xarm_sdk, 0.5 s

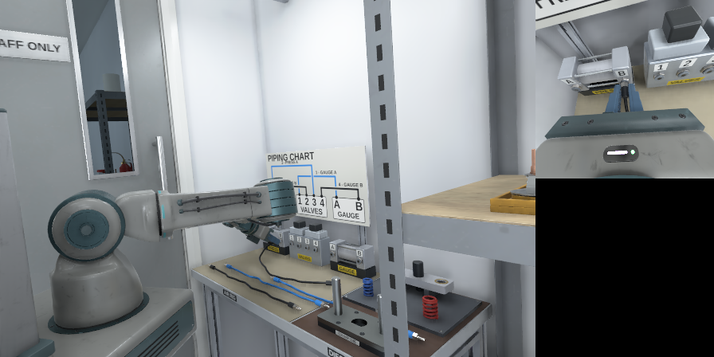R 747 -122 63, 70 -40 -59, -57 -81 -12, 13. Base. Camera -397 -490 389, 95 31 -8, 30 -95 -8
arm.set_servo_cartesian([747.2, -122.1, 62.9, -169.0, -52.9, -43.8])
arm.set_gripper_position(100)
base.move(0.0, 0.0, 0.0)

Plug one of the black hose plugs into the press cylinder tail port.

arm.set_servo_cartesian([747.2, -121.5, 62.8, -169.0, -52.9, -43.7])
arm.set_gripper_position(216)
base.move(-0.3, 0.0, 0.1)
